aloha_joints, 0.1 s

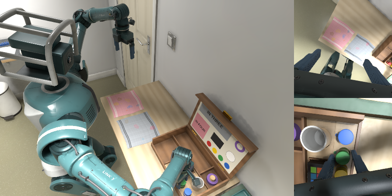R joints 90 55 -113 98 -102 69 -72, 470 -323 47, 7 -13 -99, -87 -49 0, 43. L joints 146 59 -110 111 -54 107 -98, 342 269 412, 1 0 -100, 50 -87 0, 110. Torso joints 405. Base. Camera 212 -628 944, 20 69 -70, 96 -27 0
[2.543, 1.027, -1.918, 1.936, -0.940, 1.859, -1.704, 1.00, 1.570, 0.960, -1.978, 1.710, -1.778, 1.209, -1.262, 0.39, 0.405, 0.000, 0.000, 0.000]

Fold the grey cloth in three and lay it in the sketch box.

[2.543, 1.027, -1.918, 1.936, -0.940, 1.859, -1.705, 1.00, 1.570, 0.960, -1.978, 1.710, -1.778, 1.210, -1.262, 0.42, 0.405, 0.000, 0.000, 0.000]
